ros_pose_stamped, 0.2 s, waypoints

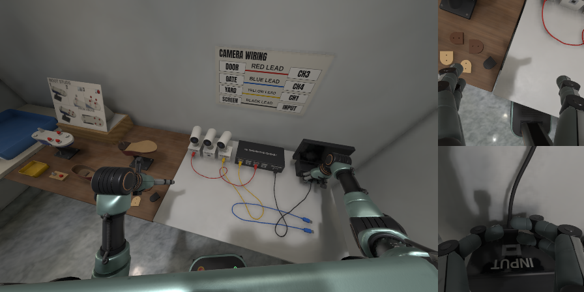R 488 -539 29, 10 0 -99, 27 96 3, 11, tips 0 -17 130, 12 8 130, -12 14 131. L 421 248 235, 42 0 -91, 0 -100 0, 126, tips 0 75 145, 12 -74 147, -12 -74 147. Base. Camera 130 -6 786, 65 -4 -76, -6 -100 0
right_pose: {position: {x: 0.4885, y: -0.5386, z: 0.0293}, orientation: {x: 0.139, y: 0.989, z: 0.009, w: 0.050}}
right_gripper: {position: 0.0115}
right_thumb: {thumb_x: 0.0000, thumb_y: -0.0175, thumb_z: 0.1300}
right_index: {index_x: 0.0115, index_y: 0.0079, index_z: 0.1304}
right_middle: {middle_x: -0.0115, middle_y: 0.0144, middle_z: 0.1307}
left_pose: {position: {x: 0.4211, y: 0.2484, z: 0.2352}, orientation: {x: 0.976, y: 0.000, z: 0.216, w: 0.000}}
left_gripper: {position: 0.1261}
left_thumb: {thumb_x: 0.0000, thumb_y: 0.0751, thumb_z: 0.1454}
left_index: {index_x: 0.0115, index_y: -0.0740, index_z: 0.1466}
left_middle: {middle_x: -0.0115, middle_y: -0.0740, middle_z: 0.1466}
base: {forward: 0.0000, left: 0.0000, turn_left: 0.000}

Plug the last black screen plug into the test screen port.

right_pose: {position: {x: 0.4934, y: -0.5395, z: 0.0299}, orientation: {x: 0.138, y: 0.989, z: 0.012, w: 0.051}}
right_gripper: {position: 0.0000}
right_thumb: {thumb_x: 0.0000, thumb_y: -0.0024, thumb_z: 0.1209}
right_index: {index_x: 0.0115, index_y: -0.0037, index_z: 0.1235}
right_middle: {middle_x: -0.0115, middle_y: 0.0016, middle_z: 0.1246}
left_pose: {position: {x: 0.4214, y: 0.2485, z: 0.2350}, orientation: {x: 0.976, y: 0.000, z: 0.216, w: 0.000}}
left_index: {index_x: 0.0115, index_y: -0.0741, index_z: 0.1465}
left_middle: {middle_x: -0.0115, middle_y: -0.0741, middle_z: 0.1465}
